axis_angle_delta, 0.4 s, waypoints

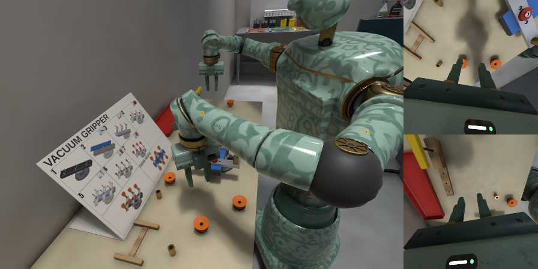R 358 -360 180, 1 -1 -100, -95 31 -1, 28. L 512 181 145, -1 -2 -100, -99 -16 1, 38. Base. Camera 545 597 566, -10 -83 -55, -98 17 -7

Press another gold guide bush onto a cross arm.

right position: 0.0 0.0 0.0
left position: 9.9 10.6 -5.3; rotation: 0.22 -0.98 0.03 0.9
base: 0.0 0.0 0.0
